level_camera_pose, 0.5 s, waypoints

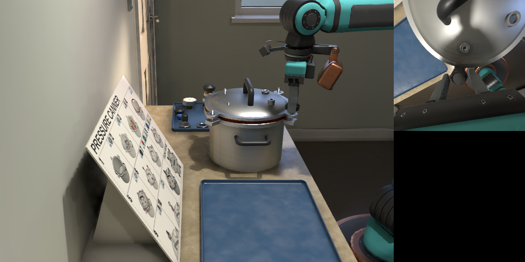R 248 389 1056, 0 100 0, 27 0 96, 47. Camera 1439, 0 40 92, 100 0 0
R562597514500600500527500596047

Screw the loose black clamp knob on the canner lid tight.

R562597514500600500553500585026
